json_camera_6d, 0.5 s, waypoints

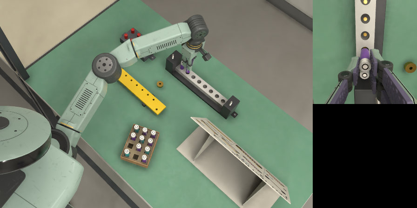R 142 -174 1488, -3 43 90, -69 65 -33, 16. Base. Camera 1367, 3 -43 -90
{"arm": {"position": [0.142, -0.174, 1.488], "rotation": [0.726, 0.628, -0.280, -0.687, 0.645, -0.334], "gripper": 0.016}, "base": [0.000, 0.000, 0.000]}

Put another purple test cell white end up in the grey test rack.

{"arm": {"position": [0.141, -0.160, 1.515], "rotation": [0.726, 0.629, -0.279, -0.687, 0.645, -0.335], "gripper": 0.011}, "base": [0.000, 0.000, 0.000]}
